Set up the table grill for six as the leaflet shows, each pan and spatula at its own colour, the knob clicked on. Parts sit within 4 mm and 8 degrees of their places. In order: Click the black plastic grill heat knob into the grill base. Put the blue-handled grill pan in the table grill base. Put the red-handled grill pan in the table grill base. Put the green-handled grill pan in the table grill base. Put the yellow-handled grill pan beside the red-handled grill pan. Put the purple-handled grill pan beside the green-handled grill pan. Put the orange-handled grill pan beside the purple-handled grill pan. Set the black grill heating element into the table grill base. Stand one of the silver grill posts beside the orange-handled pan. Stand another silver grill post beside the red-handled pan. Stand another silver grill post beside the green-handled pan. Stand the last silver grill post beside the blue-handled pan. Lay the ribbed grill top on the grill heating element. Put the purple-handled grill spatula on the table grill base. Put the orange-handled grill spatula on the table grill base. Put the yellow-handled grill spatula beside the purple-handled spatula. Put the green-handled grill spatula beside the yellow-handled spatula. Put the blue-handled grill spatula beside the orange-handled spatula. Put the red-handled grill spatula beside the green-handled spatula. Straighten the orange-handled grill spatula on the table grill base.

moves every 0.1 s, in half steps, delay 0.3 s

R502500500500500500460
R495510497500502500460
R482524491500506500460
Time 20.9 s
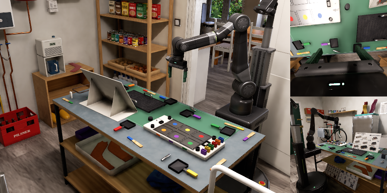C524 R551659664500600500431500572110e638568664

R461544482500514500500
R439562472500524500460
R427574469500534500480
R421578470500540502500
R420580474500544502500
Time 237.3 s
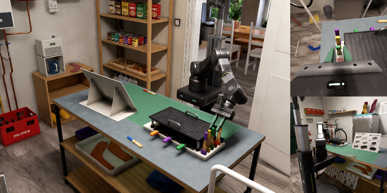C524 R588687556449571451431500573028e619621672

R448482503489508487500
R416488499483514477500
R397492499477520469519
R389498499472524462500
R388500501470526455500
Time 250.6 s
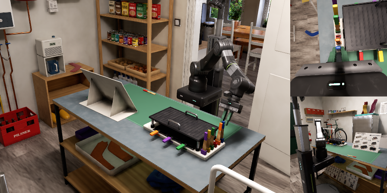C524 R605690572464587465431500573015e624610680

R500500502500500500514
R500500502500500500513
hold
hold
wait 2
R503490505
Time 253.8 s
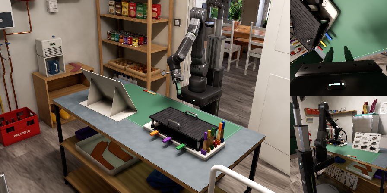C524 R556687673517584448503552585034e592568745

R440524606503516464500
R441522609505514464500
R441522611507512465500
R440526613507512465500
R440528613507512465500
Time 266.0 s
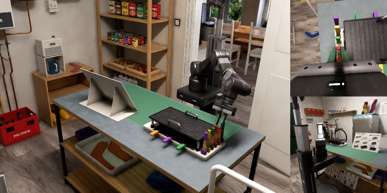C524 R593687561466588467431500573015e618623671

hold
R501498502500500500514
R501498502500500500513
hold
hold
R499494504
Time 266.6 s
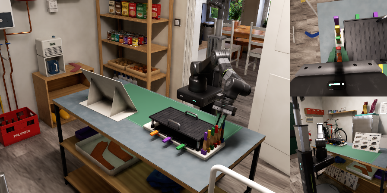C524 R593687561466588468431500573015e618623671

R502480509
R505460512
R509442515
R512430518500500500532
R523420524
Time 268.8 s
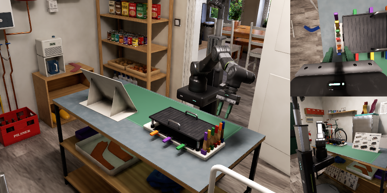C524 R599677567473593475431500573034e620618674

hold
hold
R501510502
R501520502
R501524502
R501522504
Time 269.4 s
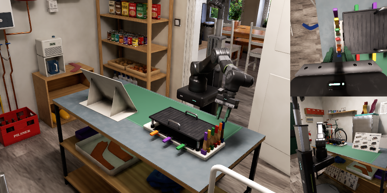C524 R599680566475594477431500573034e619621672

R501522504
R499518504
R500510502
hold
hold
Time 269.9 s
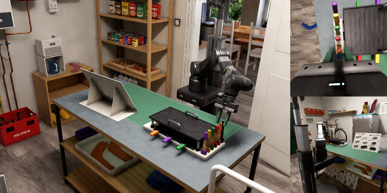C524 R599687566475594477431500573034e619622672

R501496504500500500466
hold
hold
hold
hold
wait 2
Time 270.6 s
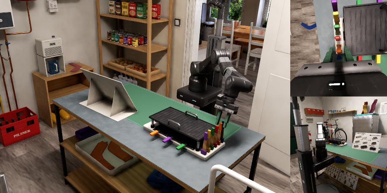C524 R599688566475594477431500573034e619622672

hold
R498498501502500499500
R496496501
R496498499503500497500
R496498499503500497500
R494498499503500497500
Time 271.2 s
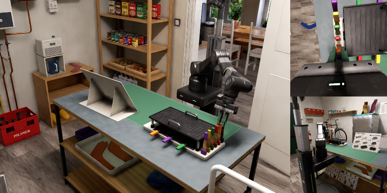C524 R599688566476595478431499573015e619623671

R494498499503500497500
R496498499503500497500
R496498501501500496500
R498496501501500496500
R498496501
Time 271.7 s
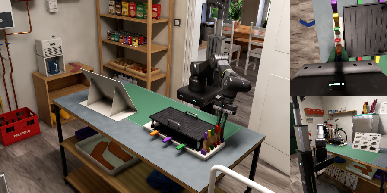C524 R598688565480596481431499573015e617628669

hold
R498498501500500500500
hold
hold
R500496502500500502517
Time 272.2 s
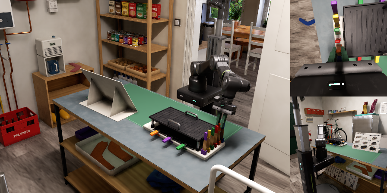C524 R597688565482597483431500573015e616630667

hold
hold
R499498504
hold
hold
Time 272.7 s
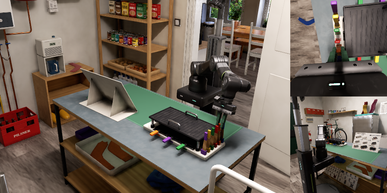C524 R597688565482597483431500573023e616632667

R501496502
R503488505
R504480507
R506470510
R509462513
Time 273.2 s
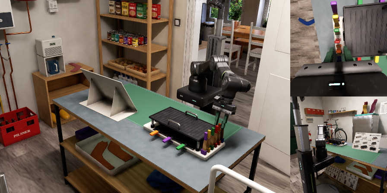C524 R597688565481597483431499573032e616631667

R511454515
R514448520
R511442530
R504438542500500500528
R492438562
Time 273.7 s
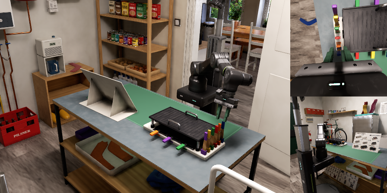C524 R599679567481597483431500573032e617627669

R486442579
R480450594
R477462599
R473474596
R473484590
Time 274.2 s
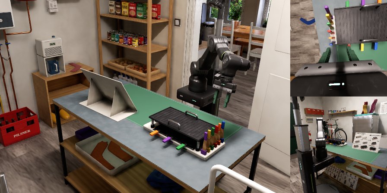C524 R598663582481597482431500573060e616605683

R475492574
R480496555
R490500531
hold
hold
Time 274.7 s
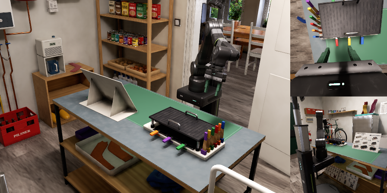C524 R591658605481597482431500572060e612584705

hold
hold
hold
hold
hold
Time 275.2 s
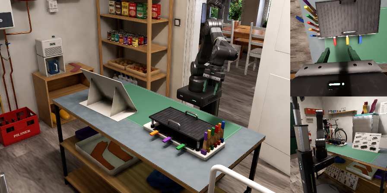C524 R591659608481597483431500573060e612582707

hold
hold
hold
hold
hold
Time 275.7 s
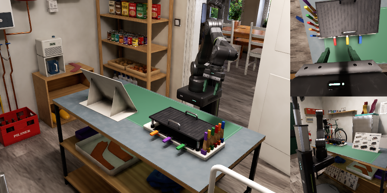C524 R591659608481597483431500573060e612582707

done
